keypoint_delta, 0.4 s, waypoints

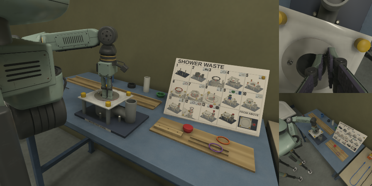R -117 283 664, 0 100 0, -24 0 -97, 7. Base. Camera 1252, 3 37 93, 100 -7 0

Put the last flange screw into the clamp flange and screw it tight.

R505500505512500478487500518 B500500500
